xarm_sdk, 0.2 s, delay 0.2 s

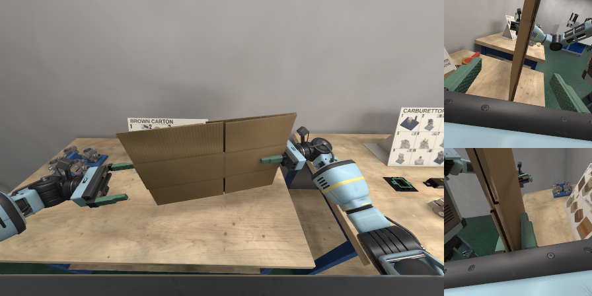R 474 -140 1074, -20 98 0, 98 20 -1, 9. L 395 293 1058, 19 -98 0, -98 -19 0, 110. Base. Head 0 41. Camera 116 0 1437, 75 0 -66, 0 -100 0
right.set_servo_cartesian([474.1, -140.1, 1073.7, -105.6, -89.2, 26.9])
right.set_gripper_position(73)
left.set_servo_cartesian([394.9, 292.7, 1057.6, -105.9, -89.8, -152.9])
left.set_gripper_position(850)
base.move(0.0, 0.0, 0.0)
head.move(0.1, 41.4)

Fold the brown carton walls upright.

right.set_servo_cartesian([474.0, -140.2, 1116.9, -61.0, -89.4, -17.7])
right.set_gripper_position(0)
left.set_servo_cartesian([394.8, 292.8, 1057.9, -102.2, -89.7, -156.7])
